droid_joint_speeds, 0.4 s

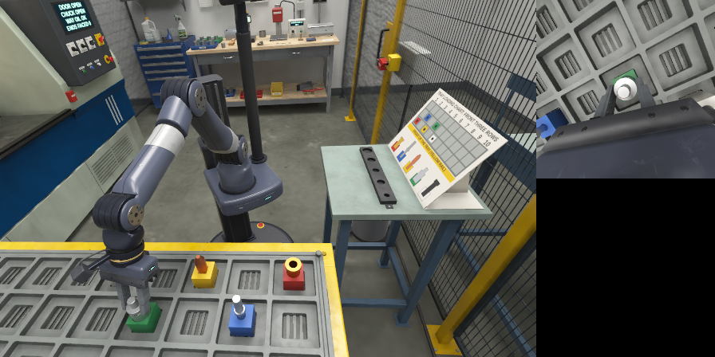R joints 40 42 60 0 57 1, 536 -402 125, 27 -23 -94, -66 -75 -1, 37. Torso joints 472. Base. Camera 945 -230 678, -73 31 -61, 44 89 -8

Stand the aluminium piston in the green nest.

[0.00, 0.02, 0.05, 0.00, -0.07, 0.00, 1.00, 0.000, 0.000, 0.000, 0.000]
